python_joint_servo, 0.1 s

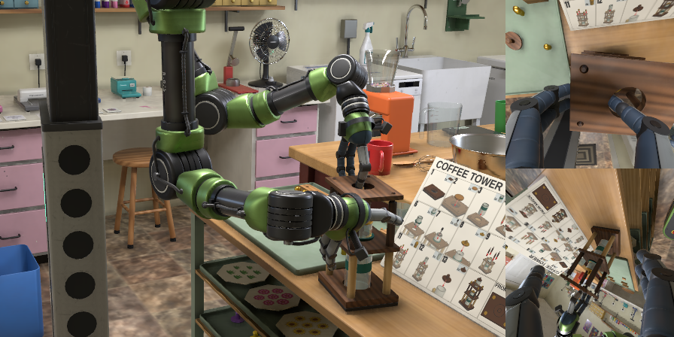R joints 71 -6 104 82 -88 133, 379 -442 226, 57 54 -62, -81 22 -55, 126, tips 0 -75 146, 12 74 147, -12 74 147. L joints -38 25 91 30 -90 134, 483 -168 257, 0 1 -100, -2 -100 -1, 47, tips 0 32 145, 12 -32 147, -12 -32 147. Torso joints 710. Base. Camera -198 -1606 725, 28 92 -27, 96 -29 2
right.servo_j([1.235, -0.103, 1.820, 1.438, -1.530, 2.318])
right.gripper.move(0.126)
right.move_thumb(0.000, -0.075, 0.146)
right.move_index(0.012, 0.074, 0.147)
right.move_middle(-0.012, 0.074, 0.147)
left.servo_j([-0.669, 0.428, 1.595, 0.530, -1.564, 2.346])
left.gripper.move(0.047)
left.move_thumb(0.000, 0.032, 0.145)
left.move_index(0.012, -0.032, 0.147)
left.move_middle(-0.012, -0.032, 0.147)
torso.move(0.710)
base.move(0.000, 0.000, 0.000)

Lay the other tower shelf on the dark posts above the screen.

left.servo_j([-0.669, 0.422, 1.589, 0.531, -1.553, 2.340])
left.gripper.move(0.032)
left.move_thumb(0.000, 0.009, 0.138)
left.move_index(0.012, -0.011, 0.141)
left.move_middle(-0.012, -0.011, 0.141)
